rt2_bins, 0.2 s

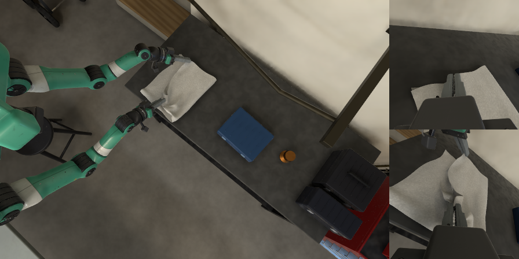R 443 216 62, 58 57 -58, 81 -40 43, 3. L 581 421 62, 82 8 -57, 38 -82 43, 3. Base. Camera 587 -144 1139, 0 19 -98, 100 -6 -1

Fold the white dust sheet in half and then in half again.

0 121 134 129 112 112 139 255 124 134 129 106 123 140 251 128 128 128
